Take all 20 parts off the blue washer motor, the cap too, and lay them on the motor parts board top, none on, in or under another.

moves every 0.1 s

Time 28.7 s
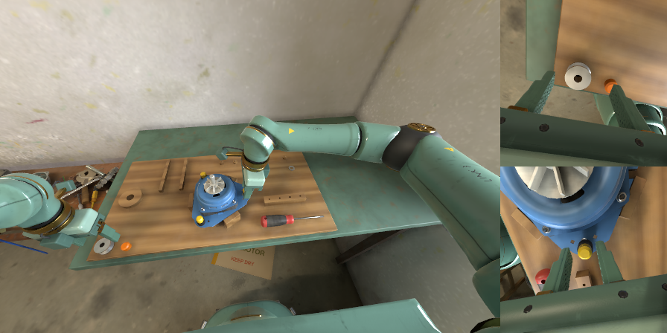C549 R496615323483599498489500599033e577556310 L400618287500600500599500511076e362541229

L528462520e505483533
L530462522
L531462522
L531462522
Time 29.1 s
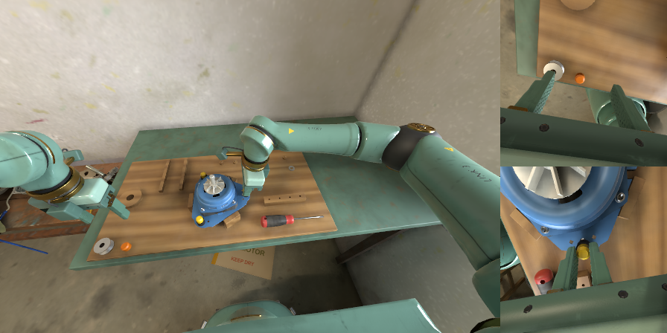C549 R496615323483599498489500599017e577556310 L413600296499600500599500511076e364533243

L529464520
L522472516
L516480511500501499500
L508490505
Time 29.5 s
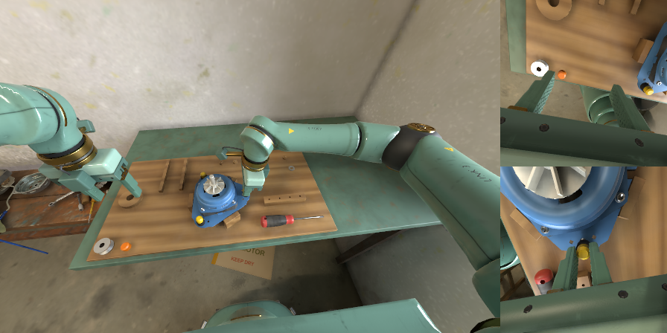C549 R496615323483599498489500599017e577556310 L423588303500600500599500511076e369525254

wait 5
L500499499
hold
hold
hold
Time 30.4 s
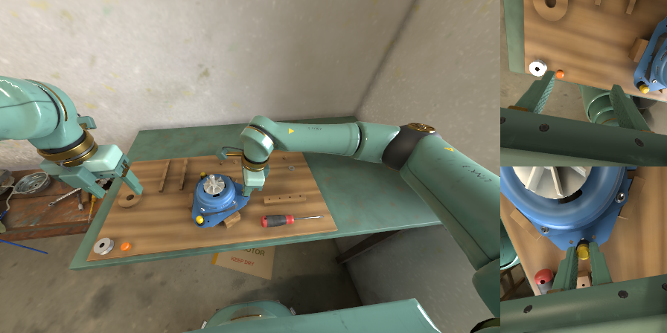C549 R496615323483599498489500599017e577556310 L423587304500600500599500510076e370525255

R500488499
R501478499
R506473501
R512477503
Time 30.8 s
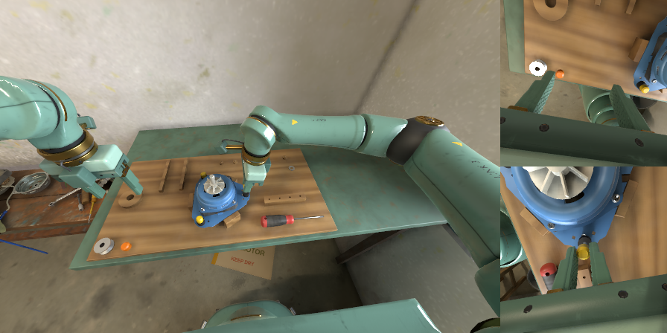C549 R497608323483599498489500599017e578552310 L423587304500600500599500510076e370525255

R525488507
R537500510
R546509512
R550513513e539506482
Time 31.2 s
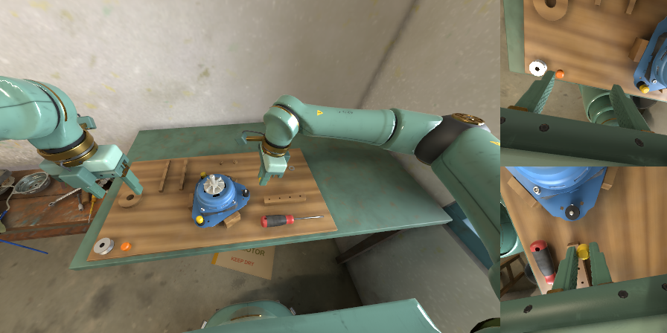C549 R509606327483598498489500599017e590550307 L423587304500600500599500510076e370525255

R551515513
R550515513500500500500 L502500500
R549514513 L510500502
R545515512 L520499506
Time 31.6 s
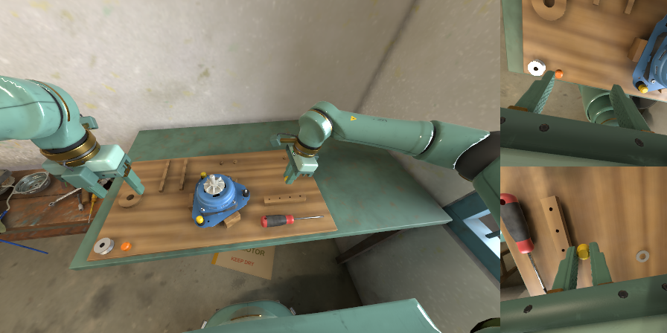C549 R533613333482598498488500599017e605552298 L425587304500600500599500510076e371525256

R533520509 L533499510
R520525506 L542499513
R510526503 L548500515e534485540
R503523501 L550500516e537487539
